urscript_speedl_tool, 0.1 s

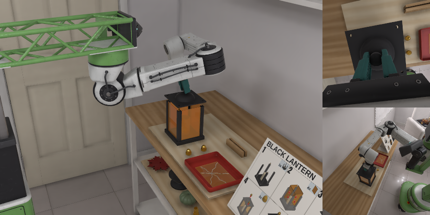R 108 682 1594, 27 96 12, 41 0 -91, 27. Base. Camera 949, 0 44 90, 100 1 0

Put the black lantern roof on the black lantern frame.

speedl(in_tool([0.000, 0.000, 0.006, 0.00, 0.00, 0.00]), a=5)
rq_move(254)
set_base([0.000, 0.000, 0.00])
